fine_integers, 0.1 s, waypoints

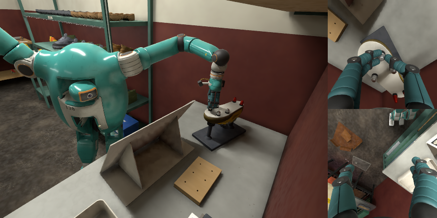R 365 -306 468, 0 0 -100, 0 100 0, 126, tips 0 -75 146, 12 74 147, -12 74 147. L 147 635 204, 0 0 -100, -100 7 0, 7, tips 0 13 145, 12 -9 146, -12 -12 146. Base. Camera 850 334 600, -86 8 -51, 7 100 4
36468,-30608,46767,4,31399,3,12610,0,-7489,14559,1152,7363,14674,-1151,7363,14674,14712,63483,20362,21467,-22921,-26,668,0,1318,14528,1152,-904,14626,-1151,-1216,14604,0,0,0

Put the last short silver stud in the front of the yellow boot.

36407,-30630,46851,-1,31412,4,12610,0,-7487,14559,1151,7360,14675,-1152,7360,14675,14638,63560,20153,15219,-27475,-29,0,0,632,14231,1151,-518,14407,-1152,-250,14186,-14,35,-4
